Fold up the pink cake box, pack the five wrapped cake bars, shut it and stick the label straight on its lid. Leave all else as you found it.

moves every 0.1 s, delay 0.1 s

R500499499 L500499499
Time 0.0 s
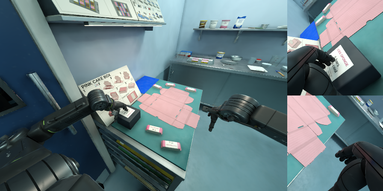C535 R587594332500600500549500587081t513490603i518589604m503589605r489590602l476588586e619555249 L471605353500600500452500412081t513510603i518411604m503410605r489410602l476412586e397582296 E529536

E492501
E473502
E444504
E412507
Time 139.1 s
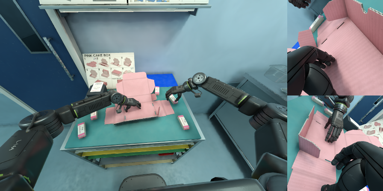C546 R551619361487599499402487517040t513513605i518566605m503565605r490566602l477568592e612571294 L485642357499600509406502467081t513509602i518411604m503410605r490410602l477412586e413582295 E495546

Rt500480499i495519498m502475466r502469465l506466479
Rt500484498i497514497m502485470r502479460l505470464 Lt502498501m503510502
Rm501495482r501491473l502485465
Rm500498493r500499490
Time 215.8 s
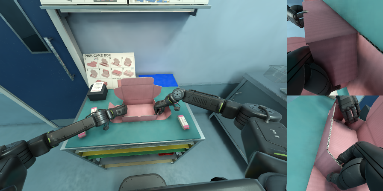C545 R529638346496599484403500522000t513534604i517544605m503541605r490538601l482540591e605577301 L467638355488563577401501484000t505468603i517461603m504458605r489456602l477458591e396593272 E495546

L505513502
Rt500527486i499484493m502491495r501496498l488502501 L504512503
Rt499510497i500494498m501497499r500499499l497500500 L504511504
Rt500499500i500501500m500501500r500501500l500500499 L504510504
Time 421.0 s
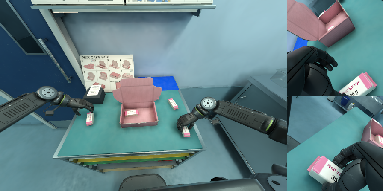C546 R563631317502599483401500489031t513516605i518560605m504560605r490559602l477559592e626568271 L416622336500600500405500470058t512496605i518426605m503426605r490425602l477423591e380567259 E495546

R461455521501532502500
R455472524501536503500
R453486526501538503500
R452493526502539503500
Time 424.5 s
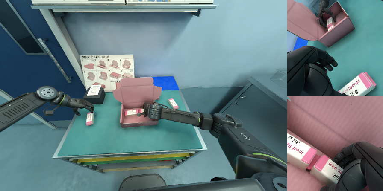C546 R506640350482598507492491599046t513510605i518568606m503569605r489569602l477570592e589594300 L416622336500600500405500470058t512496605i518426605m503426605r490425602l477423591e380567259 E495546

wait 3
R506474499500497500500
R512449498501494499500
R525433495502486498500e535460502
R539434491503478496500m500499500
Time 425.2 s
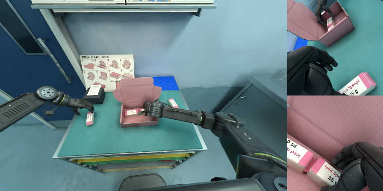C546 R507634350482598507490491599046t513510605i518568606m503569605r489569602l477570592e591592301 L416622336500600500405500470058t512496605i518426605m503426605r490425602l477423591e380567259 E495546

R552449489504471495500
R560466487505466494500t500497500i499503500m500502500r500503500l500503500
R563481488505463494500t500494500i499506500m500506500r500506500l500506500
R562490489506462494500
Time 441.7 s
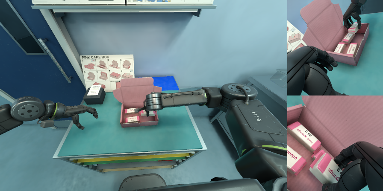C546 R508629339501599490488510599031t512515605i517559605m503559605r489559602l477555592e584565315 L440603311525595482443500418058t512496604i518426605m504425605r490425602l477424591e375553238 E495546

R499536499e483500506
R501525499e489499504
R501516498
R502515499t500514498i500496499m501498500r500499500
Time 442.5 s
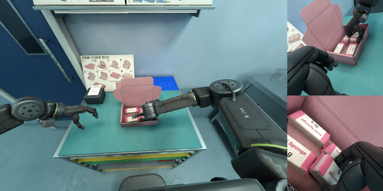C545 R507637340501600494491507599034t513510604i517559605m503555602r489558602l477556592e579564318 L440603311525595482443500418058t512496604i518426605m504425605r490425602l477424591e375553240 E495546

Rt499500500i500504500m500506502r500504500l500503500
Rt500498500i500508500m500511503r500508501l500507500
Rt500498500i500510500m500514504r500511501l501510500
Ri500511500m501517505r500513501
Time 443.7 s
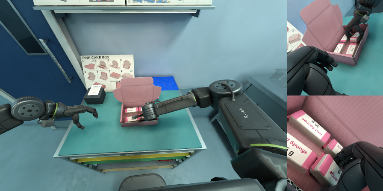C545 R507637340501600495491505599049t512510604i518570606m504572606r490576602l476570592e579564319 L440602311525595483443500418058t512496604i518426605m504425605r490425602l477424591e375553240 E495546

Rm500506501r500496500
Rm500505501r500495500
Rm500504501r500496500
hold
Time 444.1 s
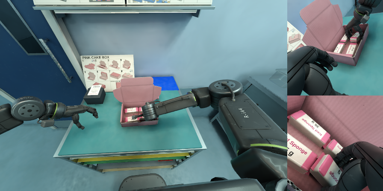C545 R507637340501600495491505599048t512510604i518569605m503572606r490571602l476570592e579564319 L440602311525595483443500418058t512496604i518426605m504425605r490425602l477424591e375553240 E495546

Rm500504501
Rm501503501
R503512500t500501500i500499500m500500501r500498500l500499500
R503508500t500504500i500498500m500500499
R503505499t501509499i500495500m500498499r500495500l500495500
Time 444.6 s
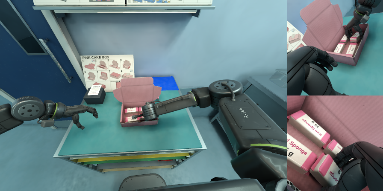C545 R507637340501600495491505599047t512510604i518569605m503570606r490569602l476570592e579564318 L440602311525595483443500418058t512496604i518426605m504425605r490425602l477424591e375553240 E495546

R503502499t501513499i499493500m500497500r500495500
R502501499t501514498i499492499m500496500r500495500l500495500
Rt501512498i500492499m500494500r500495500l500496500
Ri500491499l500496500
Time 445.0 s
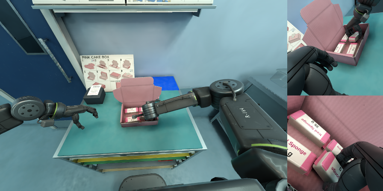C546 R507636339501600492491508599034t513519604i517564605m504567604r490563602l477564592e580563317 L440602311525595482443500418058t512496604i518426605m504425605r490425602l477424591e375552239 E495546

Rt501511498i500490499m500495501r500498500
R502502498t500512497i500489498m500498501r500498500l500497500
Rt500513497
hold
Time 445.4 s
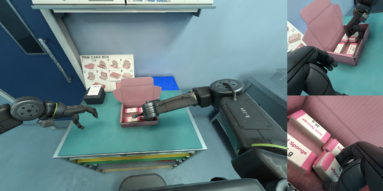C546 R507636339501600491491509599032t513519604i518563605m504563605r490562602l476561592e580563317 L440602311525595482443500418058t512496604i518426605m504425605r490425602l477424591e375553239 E495546

hold
R504502499499500498500e499496501
R506502498499500496500e494490503
R507503497499499492500e485484506
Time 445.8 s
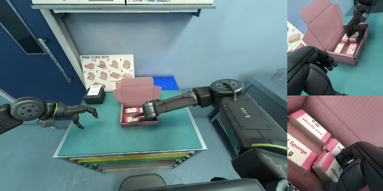C546 R507637339501600491491509599032t513518604i518562605m504562605r490562602l476560592e580563317 L440602311525595482443500418058t512496604i518426605m504425605r490425602l477424591e375553239 E495546

R506504496500499489500e478481508
R503504497500499489500e474483508
R502504498501499490500t501511498i499493499e477488506 Le500499500
R501503499t500504500i500498500m500499500r500499500e484492504
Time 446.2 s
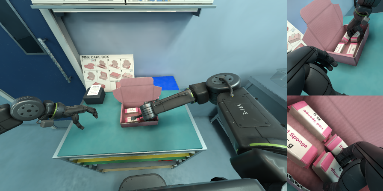C546 R509638338512599491491510599032t513518604i518563605m504563605r490562602l476560592e573556319 L440602311525595482443500418058t512496604i518426605m504425605r490425602l477424591e375553238 E495546

Rt500499500i500501500m500501500r500501500l500501500e492497502 Le500497501
Rt500499500m500502500r500502500l500502500
Rt500498500i500502500m500503500r500503500l500503500
Rt500498500i500502500m500503500r500503500l500503500
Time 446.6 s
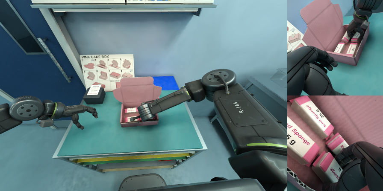C546 R509638338517598492491510599035t513517604i518564605m504564605r490563602l477561592e571555320 L440602311525595482443500418058t512496604i518426605m504425605r490425602l477424591e375552238 E495546

Rt500497500i500503500m500503500r500503500l500503500
Ri500501500m500503500
hold
R501500499
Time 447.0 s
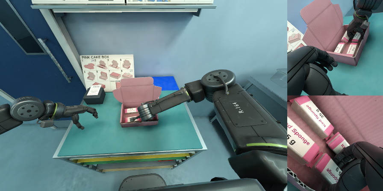C546 R509639338517598492491510599041t512514604i518567605m504568605r490566602l477564592e571556320 L440602311525595482443500418058t512496604i518426605m504425605r490425602l477424591e375553238 E495546

hold
hold
R501500499
hold
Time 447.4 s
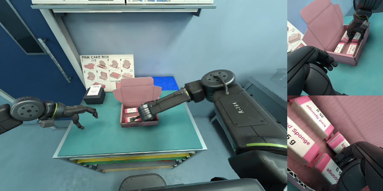C546 R509639338517598492491510599041t512513604i518566605m504568605r490566602l477564592e571556320 L440602311525595482443500418058t512496604i518426605m504425605r490425602l477424591e375552238 E495546

hold
Rm501500500
hold
R502500499
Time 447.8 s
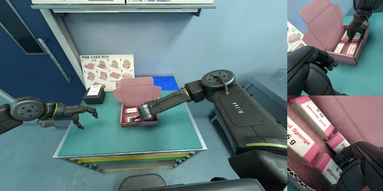C546 R509639338517598492491510599041t512513604i518566605m504568605r490566602l477564592e571556320 L440602311525595482443500418058t512496604i518426605m504425605r490425602l477424591e375552238 E495546

hold
Rm499500500
hold
hold
hold
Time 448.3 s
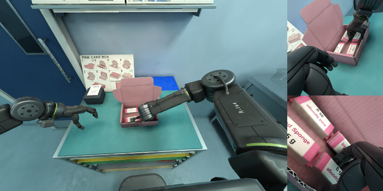C546 R509639338517598492491510599041t512513604i518566605m504568605r490566602l477564592e571556320 L440602311525595482443500418058t512496604i518426605m504425605r490425602l477424591e375552238 E495546

Rt500499500i500501500m500499500r500502500l500505500
Rt500498500r500501500
Rt500505500i500495500m500495500r500495500l500495500
Rt500505500l500495500
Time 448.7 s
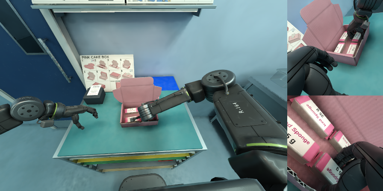C546 R509639338517598492491510599042t512513604i518567605m504567605r490568602l476568592e571556320 L440602311525595482443500418058t512496604i518426605m504425605r490425602l477424591e375552238 E495546

Rt500505500i500495500m500495500r500494500
Rt500499500i500499500m500496500r500494500l500495500
Rt500499500m500496500r500494500
Rm500495500r500499500l500495500
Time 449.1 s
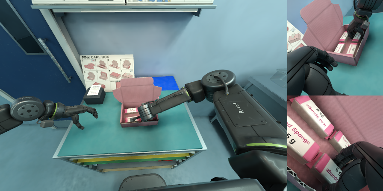C546 R509639338517598492491510599034t512515605i518563605m504562605r490561603l476562592e571556320 L440602311525595482443500418058t512496604i518426605m504425605r490425602l477424591e375552238 E495546

R500499499m500495500l501494500
R498499499t500504500i500498500m499500500r500498499l501499500e495496501
R497499499t500502500i500499500m500501500r500498500l500501500e491493502
Rt500501500i500501500r500500501l499503500e493494501 Le500502501
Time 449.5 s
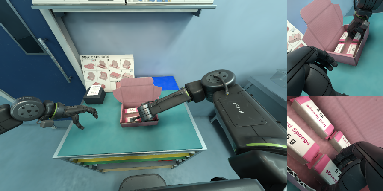C546 R509639338517598491491510599034t513514605i518562605m503560606r490558602l477556592e570555320 L440603311525595482443500418058t512496604i518426605m504425605r490425602l477424591e375553238 E495546

R499499499t500499500i500502500m501501500r500502500l499503500
Rt500498500i500503500m500502500r500502500l500503500
Rt500497500i500503500m500502500r500503500l500503500
Rt500496500i500504500m500504500r500504500l500505500
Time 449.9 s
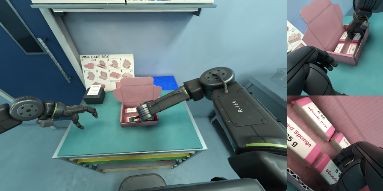C546 R508638338517598492491510599037t513513605i518564605m504561606r490560603l476559592e569554320 L440602311525595482443500418058t512496604i518426605m504425605r490425602l477424591e375552238 E495546

Rt500499500m500505500r500508499l500509500
Rr500506499
hold
hold
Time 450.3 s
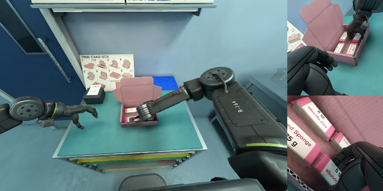C546 R508638338517598492491510599044t513511605i518567605m504567606r490567602l476569592e569554320 L440602311525595482443500418058t512496604i518426605m504425605r490425602l477424591e375552238 E495546

hold
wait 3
R505473499500499500500e503473499
R511448500500497500500e514452495 Le500497501
R527434502501491500500e536441486
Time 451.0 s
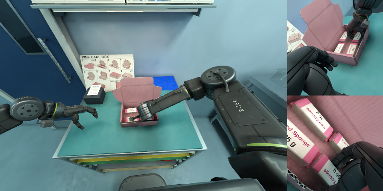C546 R509635338517598492490510599044t513511605i518567605m504567606r490568602l477569592e569553320 L440603311525595482443500418058t512496604i518426605m504425605r490425602l477424591e375553238 E495546

R544438503502486499500e558451476
R563452505503480499500e579470464
R575468508504476499500t500498500i500502500m500502500r500502500l500502500e594493452
R581482514504471498500t500493500i500507500m500508500r500507500l500507499e598514441
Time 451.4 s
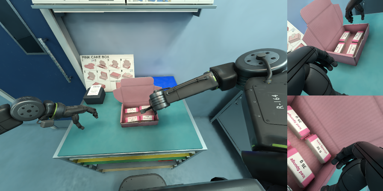C546 R523617340518598497475508597044t513511605i518568605m504567606r490568602l477569592e585537314 L440602311525595482443500418058t512496604i518426605m504425605r490425602l477424591e375553238 E495546

R580490523505469498500e587526436
R572495538506467498500e563524445
R561498553506465498500e539521462
R544500565507463498500
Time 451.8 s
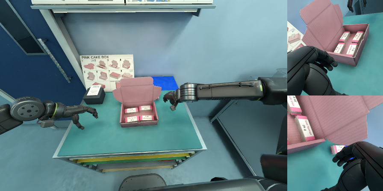C546 R546614349519598507444504583057t513505605i518574606m504575606r490574602l477576591e612542296 L440602311525595482443500418058t512496604i518426605m504425605r490425602l477424591e374553238 E495546

R526502573508462498500
R501506574509463498500
R478510571509463498500 L500500499
R455515563509465499500
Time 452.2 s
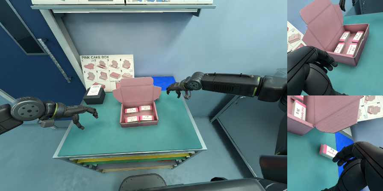C546 R553616371515597520416502554058t513504605i518574605m504575606r490575602l477576591e613545296 L440602311525595482443500418058t512496604i518426605m504425605r490425602l477424591e374553238 E495546

R442518554508467499500
R442518541506472500500
R450515529505478500500
R466510516503486501500
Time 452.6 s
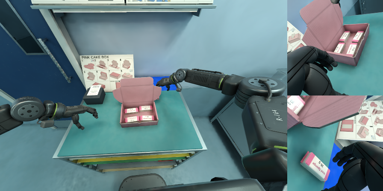C546 R536621389507594532402501520058t513504605i518574605m504575606r490575602l477576591e593558311 L440603310525595482443500418058t512496604i518426605m504425605r490425602l477424591e375553238 E495546

R480505506502492501500
hold
hold
hold
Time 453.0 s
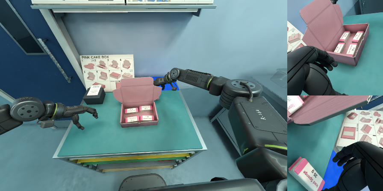C546 R531623392504594534401500513058t513504605i518574605m504575606r490575602l477576591e588561314 L440602310525595482443500418058t512496604i518426605m504425605r490425602l477424591e375553238 E495546

hold
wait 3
R500498499
hold
hold
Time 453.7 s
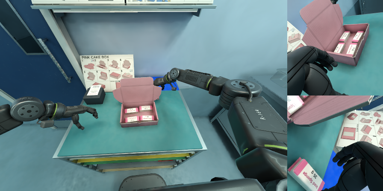C546 R531623392504594534401500513058t513504605i518574605m504575606r490575602l477576591e588561314 L440603310525595482443500418058t512496604i518426605m504425605r490425602l477424591e375553238 E495546

hold
R501520497
R501539496e491520500
R501549496
R501544497t500501500i500498500m500497500r500497500l500495501
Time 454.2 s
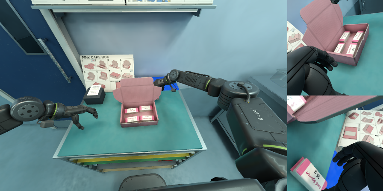C546 R531629391504594534401500513058t513504605i518574605m504575606r490575602l477576591e586566314 L440603310525595482443500418058t512496604i518426605m504425605r490425602l477424591e375553238 E495546

R501532498t500503500i500496500m500495500r500495500
R501521498i500496500r500495500
Rt500503500i500496500m500496500
Rt500503500
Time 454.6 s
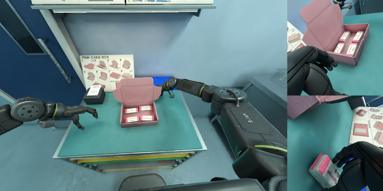C546 R531640391504594534401500513051t513507605i518571605m504570606r490570602l477571592e583571313 L440603310525595482443500418058t512496604i518426605m504425605r490425602l477424591e375553238 E495546

R500501498t500503500
Rt500503500i500498500m500498500r500495500l500495500
Rt500500499m500497500r500498500l500499500
Rt500504500i500495500m500494500r500495500l500496500
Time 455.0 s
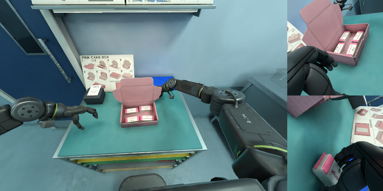C546 R531641391504594534401500513046t513510605i518568605m504568606r490567602l477568592e583572313 L440603310525595482443500418058t512496604i518426605m504425605r490425602l477424591e375553238 E495546

Rt500505500i500495500m500494500r500495500l500496500
Ri500495500m500494500l500497500
Rt500505500i500495500m500494500r500495500l500496500
Rt500505500i500494500m500494500r500495500l500496500
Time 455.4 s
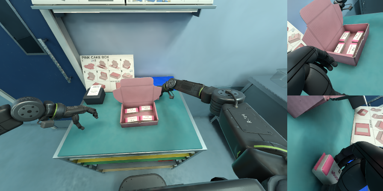C546 R531641391504594534401500513036t513514605i518563606m504562606r490562602l477565592e583572313 L440603310525595482443500418058t512496604i518426605m504425605r490425602l477424591e375553238 E495546

Rt499500500i500494500m500499499r500495500
Rt500502500i500499500m500498499r500494500l500495500
Rt500509499i500497499m500497499r500499500l500493500
Rt501517497i499495499m500495499r500499500
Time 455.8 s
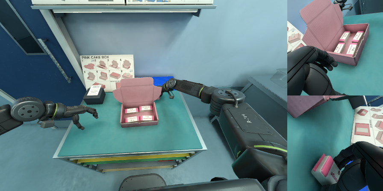C546 R531641391504594534401500513034t513512605i518559606m504559605r489557603l477559592e583572313 L440603310525595482443500418058t512496604i518426605m504425605r490425602l477424591e375553238 E495546

Rt501519496i499493498r500498499
Rm500495498
Ri500491498m500493498l500498500
hold
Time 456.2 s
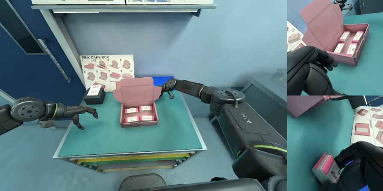C546 R531641391504594534401500513031t514515605i517559605m504559606r489558602l477555592e583572313 L440603310525595482443500418058t512496604i518426605m504425605r490425602l477424591e375553238 E495546

Rt500517496
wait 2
R502473498
R506448496500501500500
R518431488500502500500t499517497e536454491
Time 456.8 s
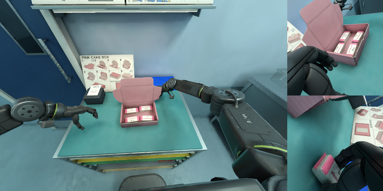C546 R531637391504594534401500513031t514515604i518559606m503558606r489558602l477553592e586568313 L440603310525595482443500418058t512496604i518426605m504425605r490425602l477424591e375553238 E495546

R531432478500503500500e547453481
R547446467500505501500e556460470
R557462457500506501500
R556477445499507502500
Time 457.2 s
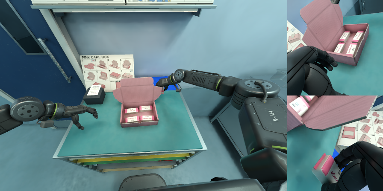C546 R541617384506594535401500517031t513515605i518559605m503558606r489558602l477553592e603554305 L440603310525595482443500418058t512496604i518426605m504425605r490425602l477424591e375553238 E495546

R546486434499508502500
R524492425499508502500
R499495421499508502500
R473498425499508502500
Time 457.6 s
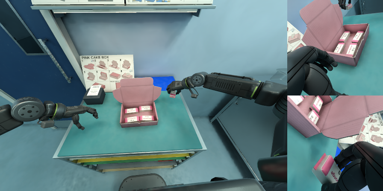C546 R554613365507594535403498525031t513515605i518559605m503558606r489558602l477553592e619551288 L440603310525595482443500418058t512496604i518426605m504425605r490425602l477424591e374553238 E495546

R453500434500508502500
R436501452500507502500e487500519
R424502470500506502500t498517496
R417502485500505502500
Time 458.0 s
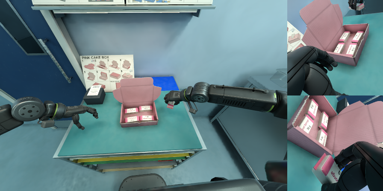C546 R543613347509594534406497533031t513515605i518559605m503558606r489558602l477553592e620551287 L440603311525595482443500418058t512496604i518426605m504425605r490425602l477424591e374553239 E495546

R414503494500505502500
R414504498501505502500
R416509500501505502500e429516551
R428525500501504502500e434527539
